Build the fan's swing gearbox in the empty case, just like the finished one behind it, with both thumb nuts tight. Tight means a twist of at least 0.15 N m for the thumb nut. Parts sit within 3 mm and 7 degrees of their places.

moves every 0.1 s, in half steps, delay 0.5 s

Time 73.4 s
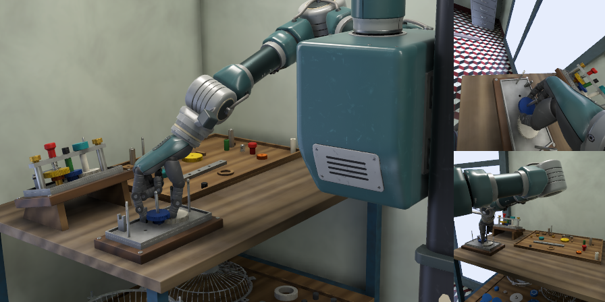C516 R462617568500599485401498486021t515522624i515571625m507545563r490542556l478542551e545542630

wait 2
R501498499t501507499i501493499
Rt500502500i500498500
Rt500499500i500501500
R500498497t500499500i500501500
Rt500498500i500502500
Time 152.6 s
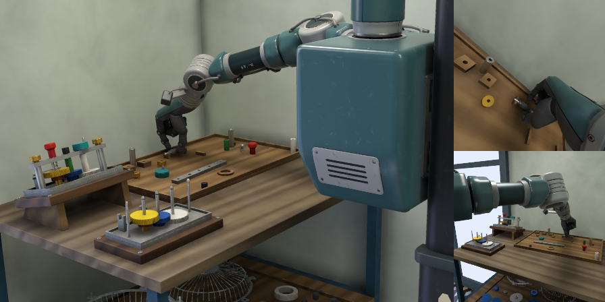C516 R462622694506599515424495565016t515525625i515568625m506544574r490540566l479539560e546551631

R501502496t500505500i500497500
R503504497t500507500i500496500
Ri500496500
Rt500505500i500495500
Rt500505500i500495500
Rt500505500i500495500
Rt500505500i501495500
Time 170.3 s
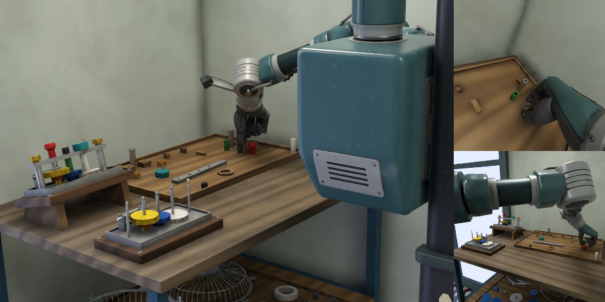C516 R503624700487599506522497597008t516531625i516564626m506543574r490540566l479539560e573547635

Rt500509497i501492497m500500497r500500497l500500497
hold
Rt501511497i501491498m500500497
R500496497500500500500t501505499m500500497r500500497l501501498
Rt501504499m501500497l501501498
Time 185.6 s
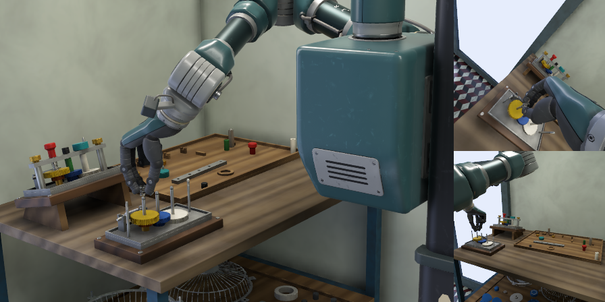C516 R458603562498600502415498553005t516536625i524558625m506554626r490541561l478540555e523526613

R501506496
R501508496
R500510497
R500512497
R500512497
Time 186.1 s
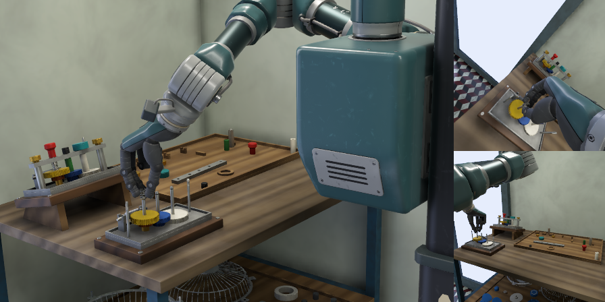C516 R457604562498600502415498553005t516536625i524558625m506554626r490541561l478540555e522527613

R500512497
R503510497
R503510497
R500508497
R500508497
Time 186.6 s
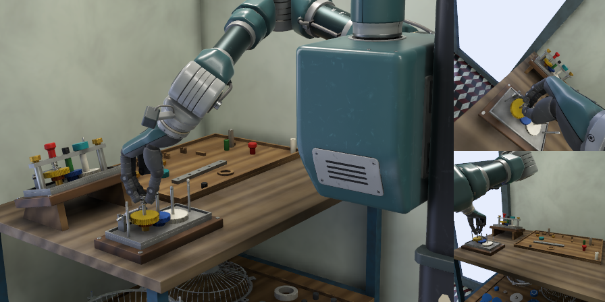C516 R457607562498600502415498553005t516536625i524558625m506554626r490541561l478540555e521529613

R500508497
R500508497
R500506497
hold
hold
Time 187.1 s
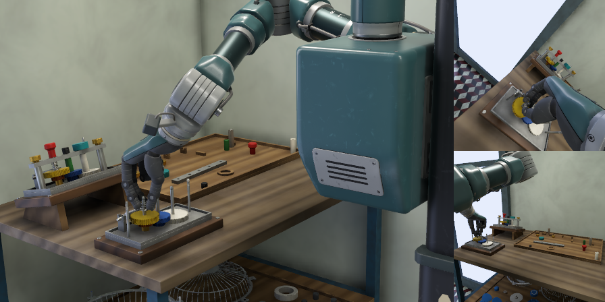C516 R458610562498600502415498553005t516536625i524558625m506554626r490541561l478540555e521531613

hold
Rt500503500i500499500m500499500
Rt500501500i500499500m500499500
Rt500499500i500501500m500501500
Rt500498500i500502500m500502500
Rt500498500i500503500m500503500
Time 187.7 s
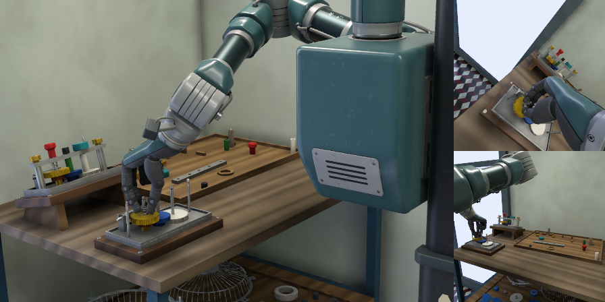C516 R458611562498600502415498553005t516536625i524558625m506554626r490541561l478540555e520532613

Rt500497500i500503500m500503500
Rt500492500i500508500m500511500r500500502l500500502
Rm500510499l500499503
Rt499495499i500504500l501499503
Rr500500502l501499503
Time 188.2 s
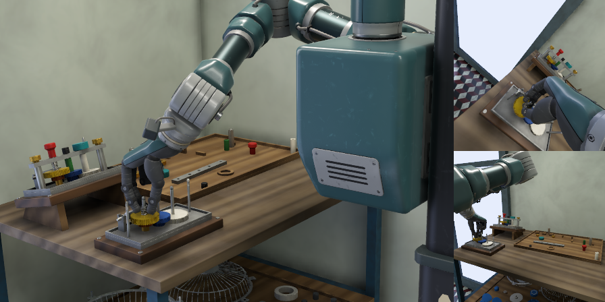C516 R458611562498600502415498553009t516534625i524560625m506556626r490541561l478540555e520532613

Rm500501500r500500502
Rr500500502l500500501
R501496499
R501488499r500499501
R500476497
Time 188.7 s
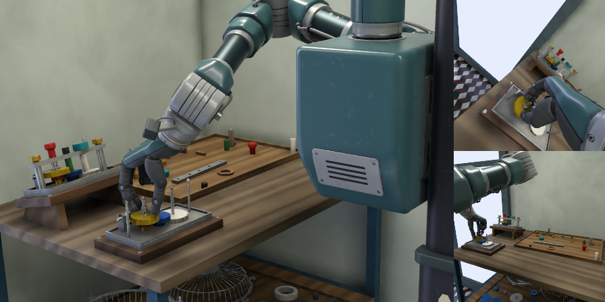C516 R458611562498600502415498553026t515526625i524567625m506567625r490541563l479539558e520532613

R501468499
R501460499
R500458497
R498466496
hold
hold
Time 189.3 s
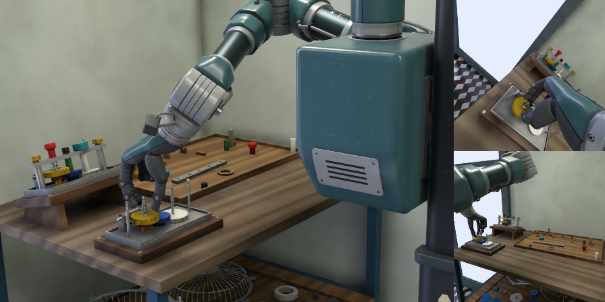C516 R458609562498600502415498553026t515526624i524567625m506567625r490540566l479539559e521530613

hold
R505488507
R511478521
R520478547500504500500
R528488571500508500500
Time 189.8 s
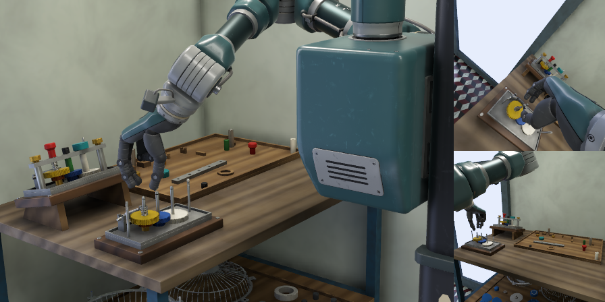C516 R458600562498600502415498553026t515526624i524567625m506567625r490540566l479539559e523525613

R533494577500510500500e569498540
R533496575500512500500
R533496572500514500500
R536496574501514499500
R536494580501512499500
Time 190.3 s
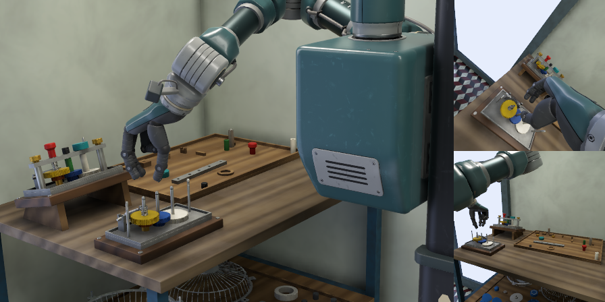C516 R460597567498600502416498554026t515526624i524567625m506567625r490540566l479539559e529524617

R535492582500512500500
R529494582500514500500e570508517
R522498581501514499500
R516502581503514500500
R515504583501514501500
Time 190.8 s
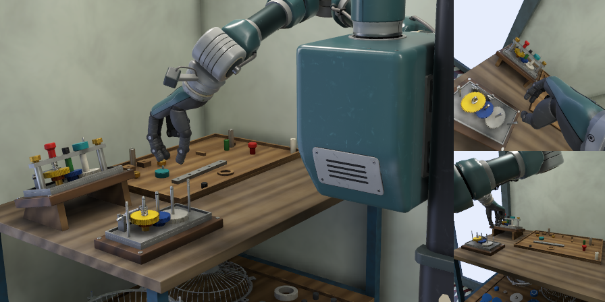C516 R469596589498600501422498563026t515526624i524567625m506567625r490540566l479539559e548525627

R516504584500512500500
R516504581500512500500
R516504581501514501500e534510504
R516504581503514500500
R518504583501512499500
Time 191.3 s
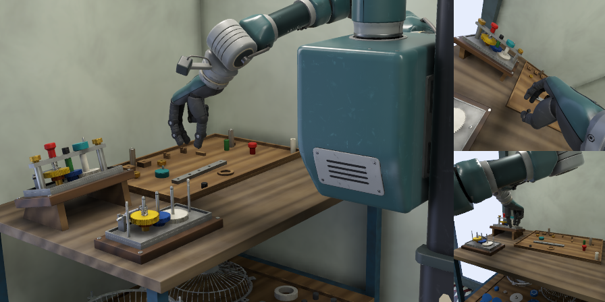C516 R476595612499600502431498572026t515526624i524567625m506567625r490540566l479539559e566528631

R518504585500512500500
R516502584501514501500
R518500580501514501500
R515502580500514500500
R513504581500514500500
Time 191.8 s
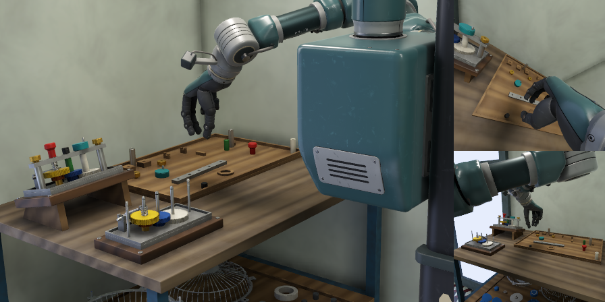C516 R481597635499600502440498580026t515526624i524567625m506567625r490540566l479539559e576531633

R514506584503512500500e496504502
R515504586503512500500
R516500584501514501500
R516498584501514501500
R516498581501512501500
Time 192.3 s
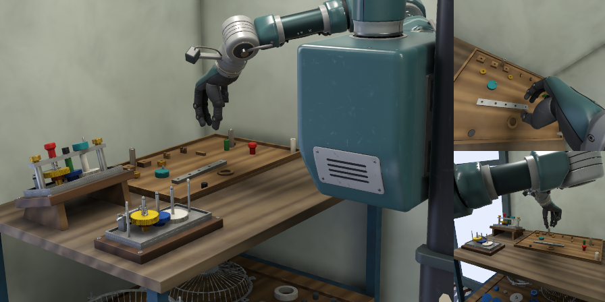C516 R485598659499600501450498587026t515526624i524567625m506567625r490540566l479539559e581535633

R515502577500512500500
R517508574501512499500
R519510573503508500500
R518522564
R514534550
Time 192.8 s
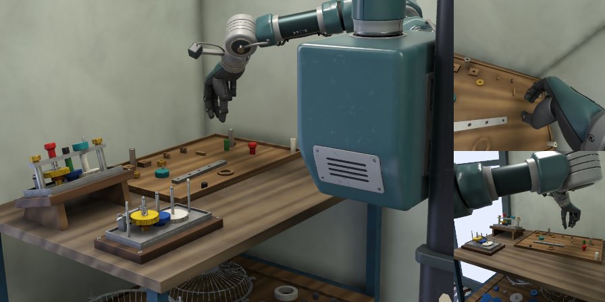C516 R490599683499600502461498592026t515526624i524567625m506567625r490540566l479539559e579537634

R509538535
R506534524
R506526514
R506520508
hold
